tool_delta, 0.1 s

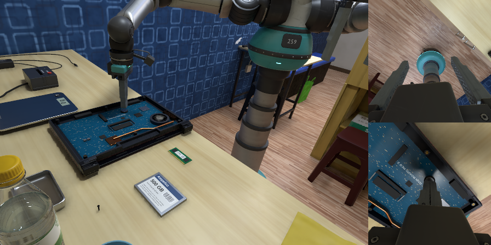R -162 352 663, 0 100 0, 10 0 99, 0. L 353 95 472, 0 100 0, -100 0 5, 80. Camera 398, 5 52 85, 100 -10 0

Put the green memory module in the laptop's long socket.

R489492482500500502538 L500500500
